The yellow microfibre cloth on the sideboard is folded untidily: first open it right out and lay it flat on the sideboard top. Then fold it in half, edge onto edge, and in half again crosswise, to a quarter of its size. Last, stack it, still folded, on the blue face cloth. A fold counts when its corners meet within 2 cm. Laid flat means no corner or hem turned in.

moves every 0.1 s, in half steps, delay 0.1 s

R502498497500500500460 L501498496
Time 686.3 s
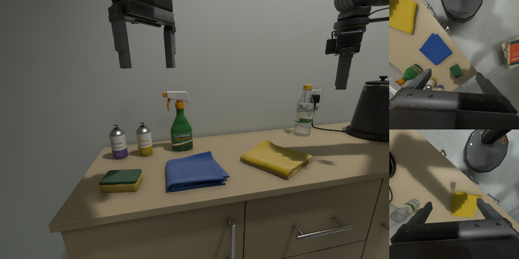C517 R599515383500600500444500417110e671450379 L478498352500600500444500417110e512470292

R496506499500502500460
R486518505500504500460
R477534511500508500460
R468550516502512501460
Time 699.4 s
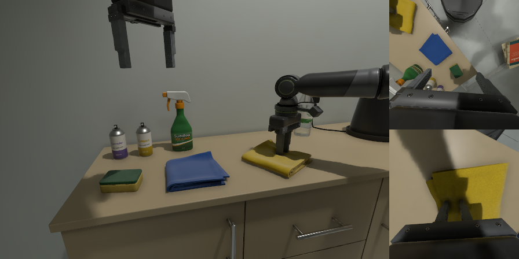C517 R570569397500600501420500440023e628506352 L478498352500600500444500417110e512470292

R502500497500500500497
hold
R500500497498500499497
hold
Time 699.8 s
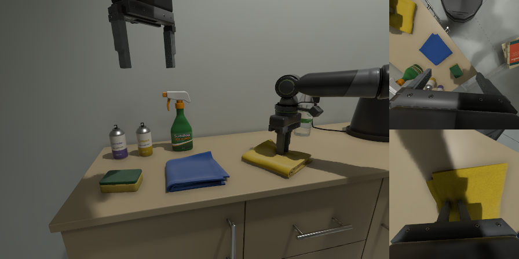C517 R570569397500600500420500440018e628505352 L478498352500600500444500417110e512470292

R502502497500500500497
hold
R502500497500500500497
hold
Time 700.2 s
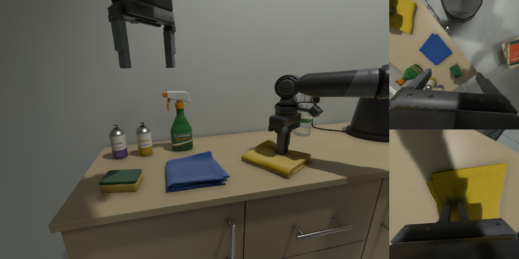C517 R570569397500600500420500440013e628505352 L478498352500600500444500417110e512470292

R501502498500500500497
hold
R502500497500500500497
hold
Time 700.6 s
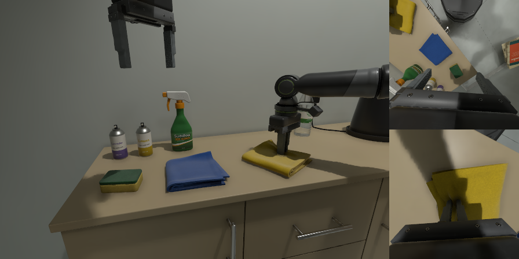C517 R570568397500600500420500440009e628505353 L478498352500600500444500417110e512470292

hold
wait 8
R516500495500508500500
R533500492500516500500
R551500490501522498500
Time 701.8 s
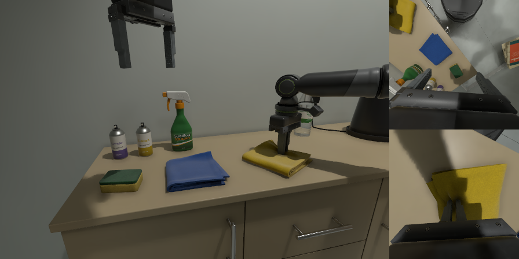C517 R572568397499600500418499443009e632505352 L478498352500600500444500417110e512470292

R564500487501528498500
R569500483500532500500
R570500482500532500497
R569502481500532500500
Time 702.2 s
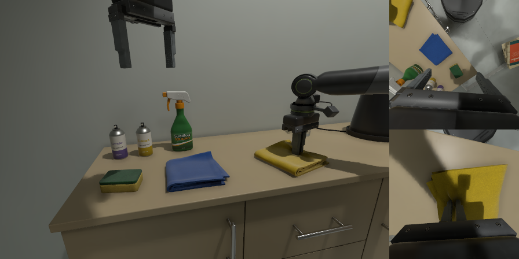C517 R586568395500600500408500462008e645501350 L478498352500600500444500417110e512470292

R564502480500530500500
R550500482500524500500
R535500486498516499500
R521500491498510499500
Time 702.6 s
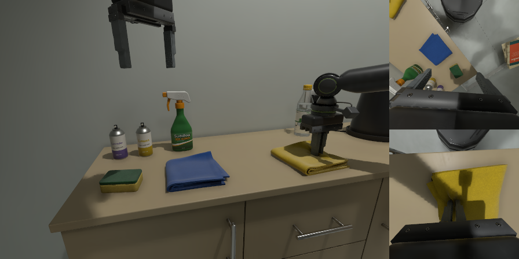C517 R597568391499600500402499480006e655497348 L478498352500600500444500417110e512469292

hold
hold
R502502497501500498507
hold
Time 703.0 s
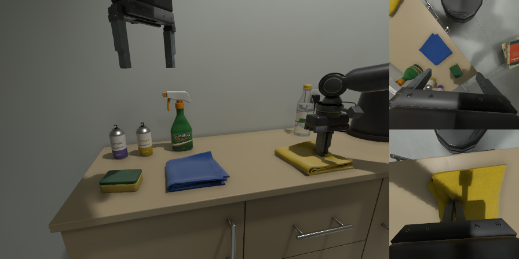C517 R599568391500600500401500483006e656497348 L478498352500600500444500417110e512469292

hold
hold
R496490495
R492480494
R486470495
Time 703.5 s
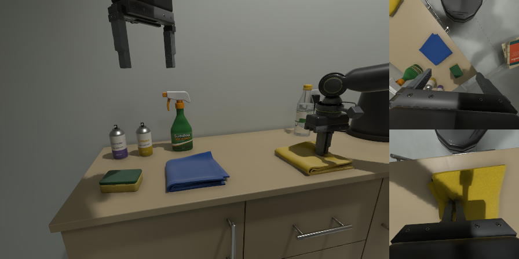C517 R598567391500600501402500483006e656496348 L478498352500600500444500417110e512470292

R482464494
R485468494
R491476496
hold
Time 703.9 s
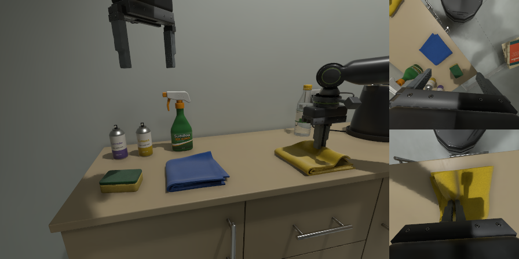C517 R595561390500600501401500483006e656496350 L478498352500600500444500417110e512470292

R498496499
R500498497
hold
hold
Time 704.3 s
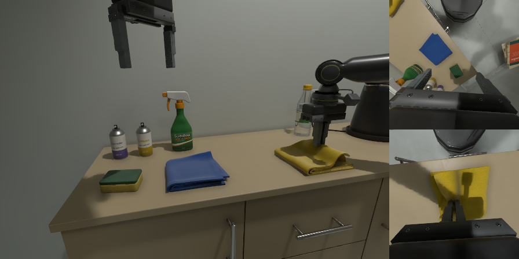C517 R595560390500600500401500483006e656496350 L478498352500600500444500417110e512470292

hold
R482490494
R461480492
R439470488
R425464485
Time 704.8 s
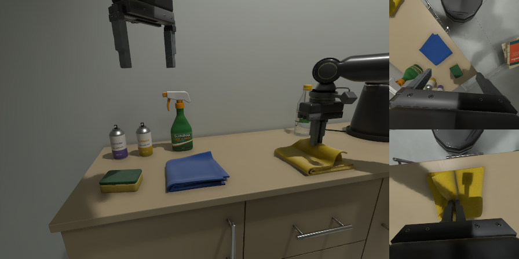C517 R589557389500600500401500483006e649499350 L478498352500600500444500417110e512470292

R413468484
R407478482
R407498482
R408516480
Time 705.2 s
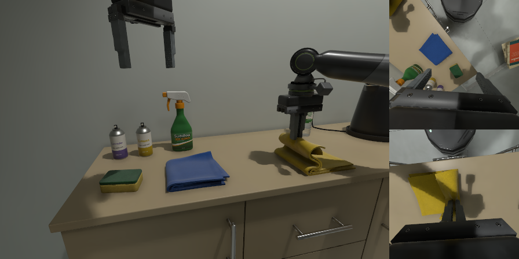C517 R569552386500600500401500483006e629507347 L478498352500600500444500417110e512470292

R411532482
R420540484501500498500
R444534489502500487500
R467522491505500476500
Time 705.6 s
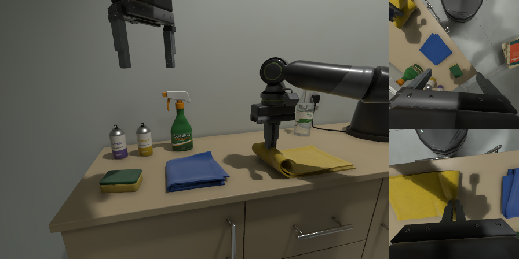C517 R551559382503600500402503483006e608511342 L478498352500600500444500417110e512470292

R480514493506500468500
R486512495507500463500
R486512495507500463500
R488514496508500466500
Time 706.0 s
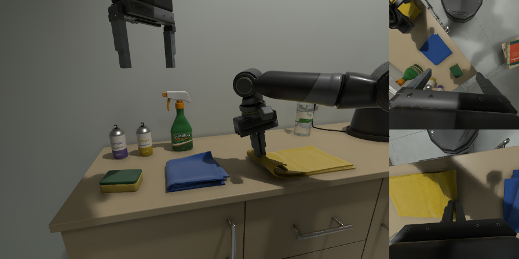C517 R546563382528596504405528484006e591509340 L478498352500600500444500417110e512470292

R488514496508500466500
R489512495505500469500
R492508497505500476500
R495504496505500484500
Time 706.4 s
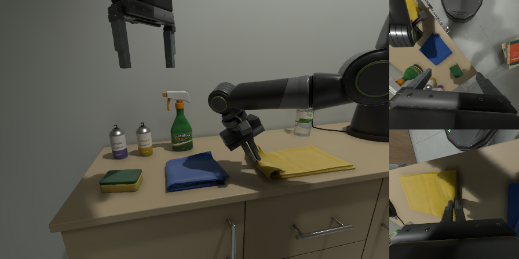C517 R543567381550586508415551485006e577504341 L478498352500600500444500417110e512470292

R498500496501500491500
hold
R502498497
hold
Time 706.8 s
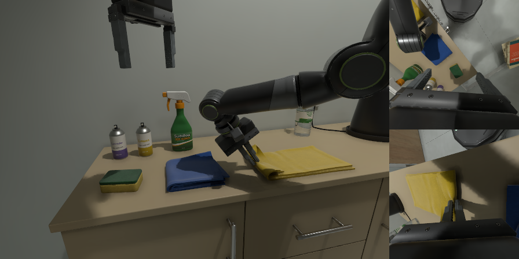C517 R543567381555583509418556486005e575503341 L478498352500600500444500417110e512470292

hold
hold
R501498498500500500520
hold
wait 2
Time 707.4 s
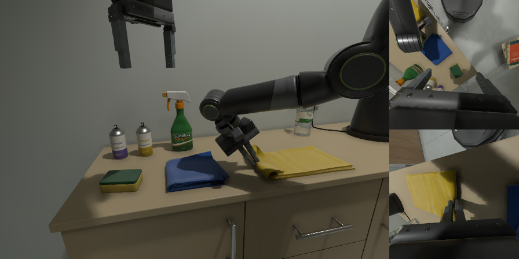C517 R543568381555583509418556486007e575503341 L478498352500600500444500417110e512470292

hold
hold
hold
R501496496
R498494496503498502500
